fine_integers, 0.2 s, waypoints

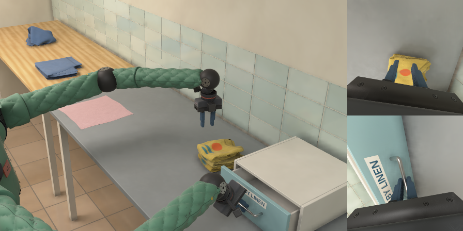R 941 -398 71, 68 21 -71, -67 -21 -71, 10. L 985 83 150, 0 0 -100, 100 4 0, 34. Base. Camera 364 -1455 1020, 26 85 -45, 96 -29 1
94147,-39840,7057,-19665,14462,-6035,982,98480,8277,14972,21697,22665,6,3438,0,0,0

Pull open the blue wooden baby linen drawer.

92258,-40460,7063,-19669,14485,-5966,489,96100,9201,15022,21823,22568,6,3139,4,-1,-2
